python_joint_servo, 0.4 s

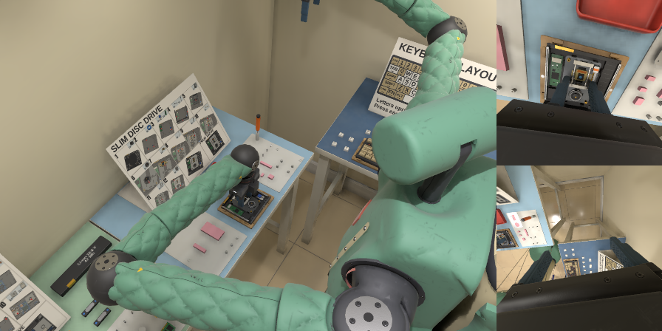R joints -27 87 54 105 94 -116 14, 543 -718 1225, 0 0 -100, 0 -100 0, 110. L joints 79 13 -100 115 -106 83 -83, 522 -166 830, 0 0 -100, -12 -99 0, 36. Torso joints 672. Camera 174 535 1978, 27 -57 -78, -90 -44 0
right.servo_j([-0.473, 1.525, 0.940, 1.829, 1.649, -2.028, 0.246])
right.gripper.move(0.110)
left.servo_j([1.377, 0.226, -1.750, 1.999, -1.847, 1.449, -1.456])
left.gripper.move(0.036)
torso.move(0.672)

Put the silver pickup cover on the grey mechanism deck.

left.servo_j([1.382, 0.223, -1.743, 1.998, -1.838, 1.454, -1.457])
left.gripper.move(0.041)
